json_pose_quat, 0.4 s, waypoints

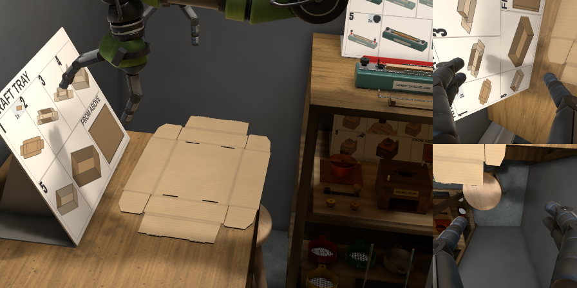R 653 -210 1018, 3 2 -100, 99 10 3, 112, tips 0 -65 146, 12 64 147, -12 64 147. L 721 213 1047, 46 -3 -89, -88 9 -46, 113, tips 0 66 146, 12 -64 147, -12 -64 147. Camera 404 1418 1642, 6 -87 -48, -99 -10 6
{"right": {"position": [0.653, -0.210, 1.018], "rotation": [0.004, 0.669, 0.743, 0.016], "gripper": 0.112, "thumb": [0.000, -0.065, 0.146], "index": [0.012, 0.064, 0.147], "middle": [-0.012, 0.064, 0.147]}, "left": {"position": [0.721, 0.213, 1.047], "rotation": [0.167, -0.653, 0.719, -0.171], "gripper": 0.113, "thumb": [0.000, 0.066, 0.146], "index": [0.012, -0.064, 0.147], "middle": [-0.012, -0.064, 0.147]}}

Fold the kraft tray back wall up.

{"right": {"position": [0.672, -0.190, 1.014], "rotation": [0.021, 0.529, 0.846, 0.070], "gripper": 0.082, "thumb": [0.000, -0.048, 0.146], "index": [0.012, 0.047, 0.147], "middle": [-0.012, 0.047, 0.147]}, "left": {"position": [0.696, 0.184, 1.036], "rotation": [0.140, -0.536, 0.817, -0.159], "gripper": 0.086, "thumb": [0.000, 0.054, 0.146], "index": [0.012, -0.053, 0.146], "middle": [-0.012, -0.053, 0.146]}}
